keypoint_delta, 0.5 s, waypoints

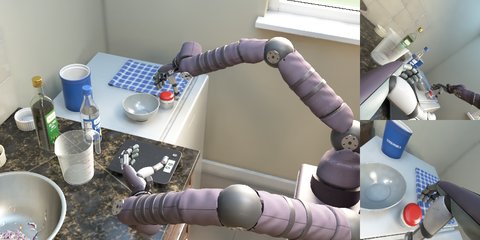R -23 1083 1539, 0 100 0, -70 0 71, 88, tips 15 -10 139, 20 93 140, 4 94 141, -12 94 136, -27 97 121. L -67 979 1046, 43 0 90, 90 0 -43, 90, tips 15 11 139, 21 -94 140, 3 -95 140, -13 -95 136, -27 -97 120. Camera 2008, 2 63 78, 100 -3 0

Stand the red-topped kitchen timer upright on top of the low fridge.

R534414489504499496497500502t500500500m500501500r500500500l500500500 L500500500504500498496500501t500500500i500500500m500501500r500500500l500500500
